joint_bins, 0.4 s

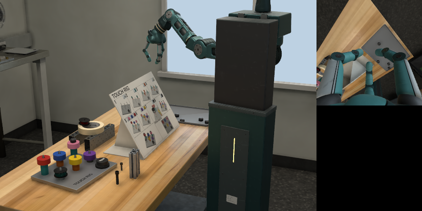R joints -73 80 46 27 -88 143, 221 641 290, 3 12 -99, 45 -89 -10, 36, tips 0 -26 152, 23 13 152, -23 13 152. Torso joints 576. Base. Camera -1640 -661 780, 78 54 -31, 57 -82 -1

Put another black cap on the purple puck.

134 93 158 130 122 126 62 128 128 128 128 128 128 128 128 128 128 128 128 128
